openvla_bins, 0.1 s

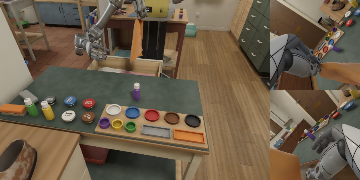R -178 -231 1060, 97 23 -1, -15 62 -77, 48, tips 13 19 134, 25 83 135, 6 83 135, -11 84 131. L 33 -386 901, 29 87 40, 23 -47 85, 0, tips 19 -51 133, 28 -58 137, 6 -46 133, -11 -51 132. Base. Camera 1376, 0 -78 -63

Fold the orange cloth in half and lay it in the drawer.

128 128 128 128 128 128 116 128 128 128 128 128 128 128 128 128 128 128 128 128 128 128 126 131 125 0 128 128 128 128 128 128 128 128 128 128 128 128 128 128 128
